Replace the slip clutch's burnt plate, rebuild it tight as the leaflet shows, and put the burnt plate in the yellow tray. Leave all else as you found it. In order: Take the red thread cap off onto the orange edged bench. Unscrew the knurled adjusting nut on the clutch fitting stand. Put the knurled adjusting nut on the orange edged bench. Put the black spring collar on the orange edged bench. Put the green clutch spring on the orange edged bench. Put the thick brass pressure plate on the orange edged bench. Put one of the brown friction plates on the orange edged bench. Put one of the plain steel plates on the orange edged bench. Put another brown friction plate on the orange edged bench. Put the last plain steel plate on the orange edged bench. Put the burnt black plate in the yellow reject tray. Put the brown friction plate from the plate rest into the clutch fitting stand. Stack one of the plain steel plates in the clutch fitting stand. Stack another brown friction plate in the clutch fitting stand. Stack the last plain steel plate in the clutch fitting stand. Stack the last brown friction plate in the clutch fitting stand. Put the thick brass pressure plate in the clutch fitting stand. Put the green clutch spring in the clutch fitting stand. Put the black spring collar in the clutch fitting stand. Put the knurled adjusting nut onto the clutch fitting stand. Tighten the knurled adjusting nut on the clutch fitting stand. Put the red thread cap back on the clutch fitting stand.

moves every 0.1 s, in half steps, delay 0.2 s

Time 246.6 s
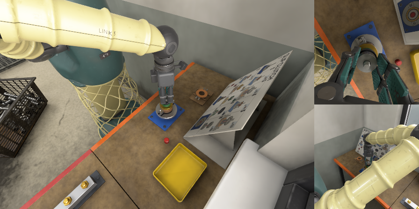C552 R502612348500600500511500401037e406502297

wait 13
R500500500500500500520
hold
hold
hold
hold
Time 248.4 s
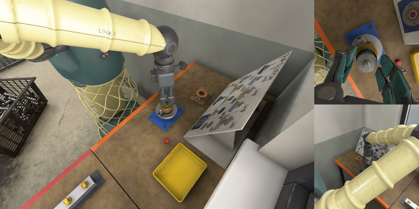C552 R502612348500600500511500401057e406502297

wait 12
R500500502500506500500
R500500502500528500500
R502498500500550500500
R502498500500560500500
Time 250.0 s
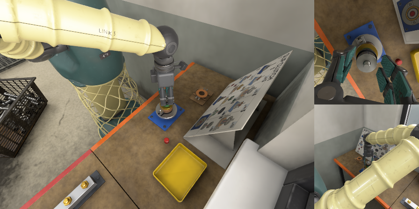C552 R502613348501600501502501400057e406501298

R500500502500560500500
R500500500500560500500
R500498500500560500500
R500498500500560502500
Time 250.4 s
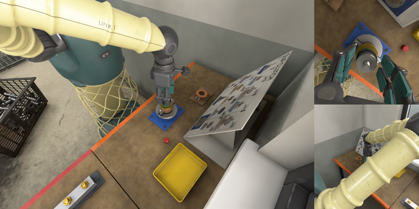C552 R502612348501600501457501410057e408494304

R500500502500560500500
R500500502500560500500
R500498500500560500500
R500498500500560500500
